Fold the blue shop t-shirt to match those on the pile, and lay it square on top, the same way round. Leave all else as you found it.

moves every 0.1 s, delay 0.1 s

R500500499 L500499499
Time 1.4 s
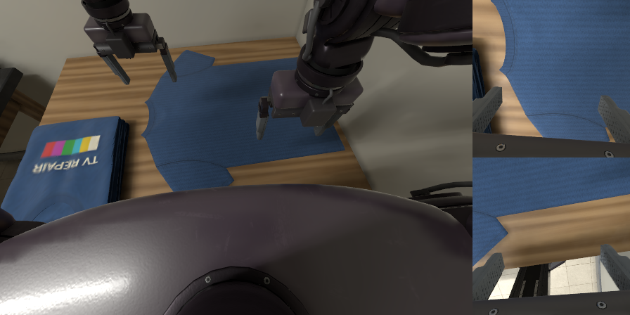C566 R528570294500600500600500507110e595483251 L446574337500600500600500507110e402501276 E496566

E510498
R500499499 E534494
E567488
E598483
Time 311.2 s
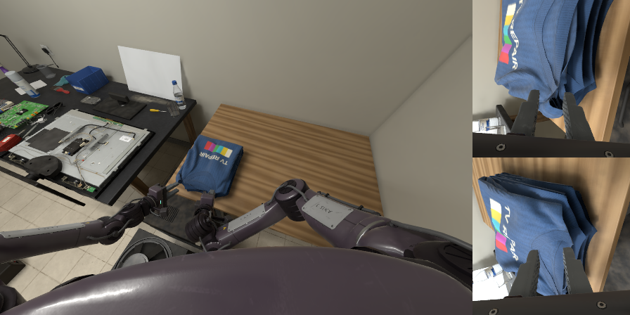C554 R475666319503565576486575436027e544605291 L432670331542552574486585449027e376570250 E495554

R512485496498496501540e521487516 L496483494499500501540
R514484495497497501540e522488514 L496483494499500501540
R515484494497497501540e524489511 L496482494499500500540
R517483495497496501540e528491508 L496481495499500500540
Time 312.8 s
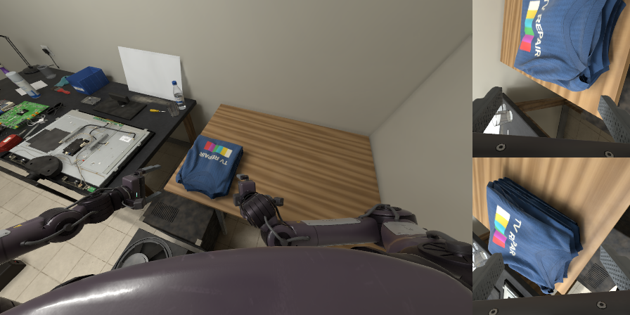C554 R506644314480579558508560421110e599607268 L423644326537559571487580441110e370553225 E495554

R514497499500498500500e502509451 L499494500
R507499499e499503479
Re499501496
hold
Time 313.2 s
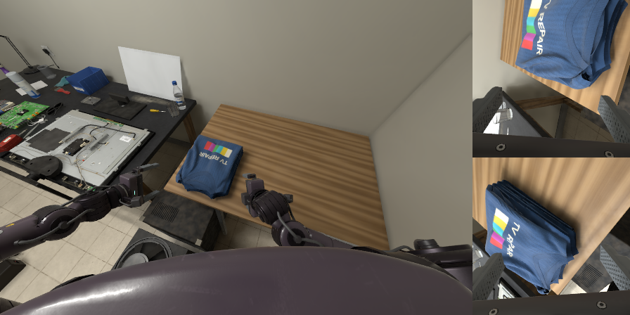C554 R511643314478580556511559420110e601611247 L422642326537560571487579440110e370553224 E495554

hold
hold
L502499498
R501499497 L502499498
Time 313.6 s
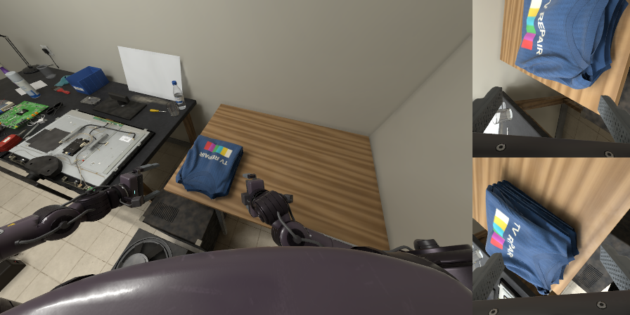C554 R511643313479580556511559420110e602611247 L422642326537560571487579440110e370553223 E495554

hold
R501500499 L501499499
hold
hold
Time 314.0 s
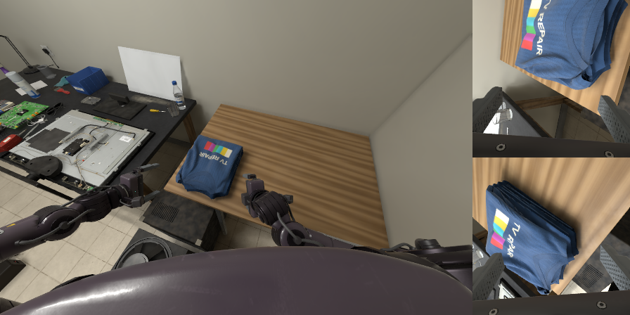C554 R511643313479580556511559420110e602611248 L422642326537560571487579440110e370553223 E495554

hold
hold
hold
hold
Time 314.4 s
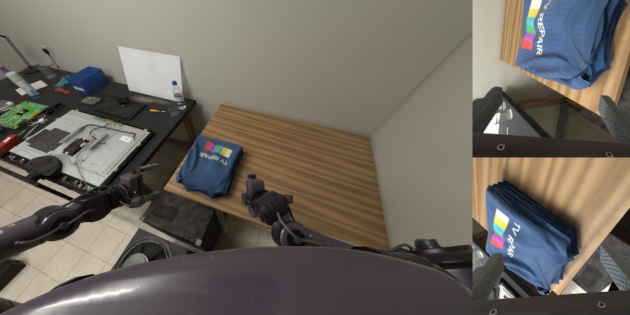C554 R511643313479580556511559420110e602611248 L423642326537560571487579440110e370553223 E495554

hold
hold
hold
hold
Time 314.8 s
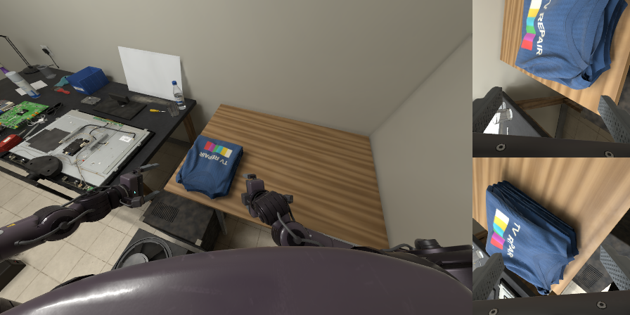C554 R511643313479580556511559420110e602611248 L422642326537560571487579440110e370553223 E495554

done
